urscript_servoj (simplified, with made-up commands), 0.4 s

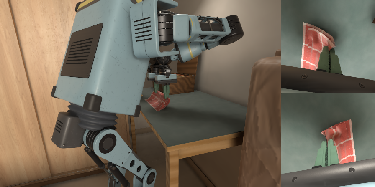R joints 117 31 -117 139 -103 74 53, 270 -136 848, -7 -7 -99, -82 57 2, 3. L joints 92 14 -87 111 70 -96 -30, 363 0 844, -2 1 -100, 82 -57 -2, 2. Torso joints 425. Base. Camera -419 -574 1073, 71 66 -24, 67 -74 -6
right: servoj([2.0499, 0.5460, -2.0368, 2.4259, -1.7892, 1.2993, 0.9258])
right: rq_move(249)
left: servoj([1.6134, 0.2527, -1.5158, 1.9356, 1.2188, -1.6703, -0.5172])
left: rq_move(251)
set_torso([0.425])
set_base([0.000, 0.000, 0.0000])

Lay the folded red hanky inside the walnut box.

right: servoj([2.1527, 0.6002, -1.9675, 2.3895, -1.6349, 1.3375, 0.7988])
right: rq_move(242)
left: servoj([1.6832, 0.2342, -1.4472, 1.8723, 1.2870, -1.7049, -0.5747])
left: rq_move(255)
set_base([0.000, 0.000, 0.0004])
